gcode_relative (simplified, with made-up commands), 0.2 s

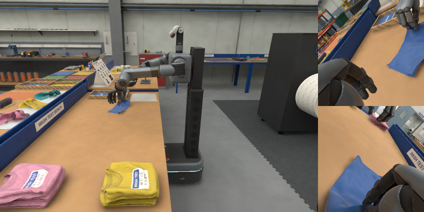R 549 98 59, 5 12 -99, 37 92 13, 0, tips 17 45 121, 24 57 125, 6 55 124, -13 50 121. L 546 436 144, 6 -6 -100, -71 70 -9, 36, tips 17 -21 123, 26 -73 125, 6 -73 124, -15 -73 121. Base. Camera 299 1761 606, -4 -94 -35, -100 4 1

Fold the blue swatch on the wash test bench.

T1 G91 G1 X2.1 Y8.2 Z9.4
T2 G91 G1 X0.0 Y0.0 Z0.0 A0.0 B0.0 C0.0 S36.4
